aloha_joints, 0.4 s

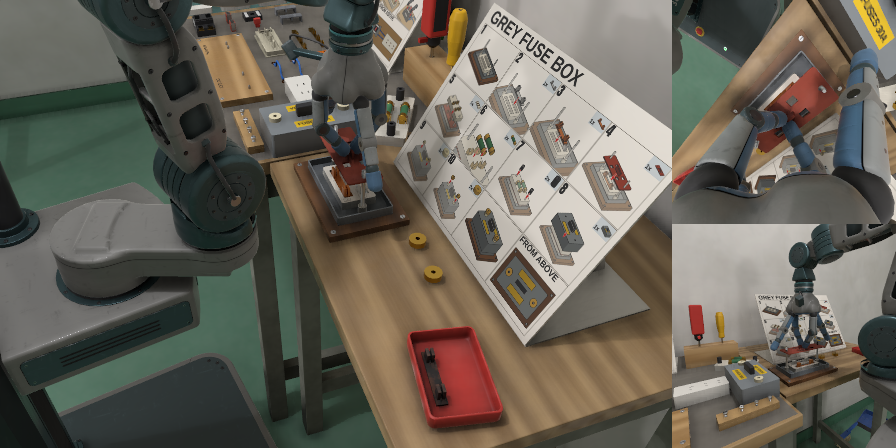R joints 29 -38 -19 125 0 74 19, 436 -46 100, 0 0 -100, 98 -18 0, 0, tips 0 -8 157, 109 0 150, 0 10 157, -109 0 150. Torso joints 455. Base. Camera 29 -737 633, 37 66 -65, 87 -49 0
[0.514, -0.671, -0.324, 2.179, 0.006, 1.292, 0.336, 0.00, 0.000, -0.008, 0.157, 0.109, 0.000, 0.150, 0.000, 0.010, 0.157, -0.109, 0.000, 0.150, 0.455, 0.000, 0.000, 0.000]

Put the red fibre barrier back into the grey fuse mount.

[0.514, -0.671, -0.315, 2.208, 0.005, 1.253, 0.336, 0.00, 0.000, 0.000, 0.153, 0.109, 0.000, 0.150, 0.000, -0.002, 0.151, -0.109, 0.000, 0.150, 0.455, 0.000, 0.000, 0.000]
